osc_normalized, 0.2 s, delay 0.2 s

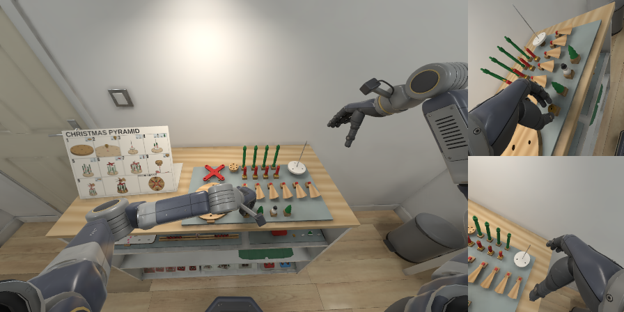R 569 -358 312, 0 17 -98, 100 -1 0, 96, tips 15 -12 123, 21 106 124, 4 106 125, -13 107 122, -28 104 102. L 424 -45 57, 0 1 -100, -82 58 0, 17, tips 15 -31 124, 24 -63 126, 6 -63 125, -10 -41 66, -21 -39 60. Base. Camera 118 -1 612, 74 1 -67, 1 -100 0

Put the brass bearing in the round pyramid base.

[0.000, 0.000, 0.000, 0.000, 0.000, 0.000, -1.00, 0.000, 0.000, 0.000, 0.000, 0.000, 0.000, 0.000, 0.000, 0.000, 0.000, 0.000, 0.000, 0.000, 0.000, 0.000, -0.001, -0.003, -0.036, 0.000, 0.000, 0.000, 0.30, 0.000, 0.000, 0.000, 0.000, 0.006, 0.000, 0.000, 0.000, 0.000, 0.000, 0.000, 0.000, 0.000, 0.000, 0.000, 0.000, 0.000, 0.000]
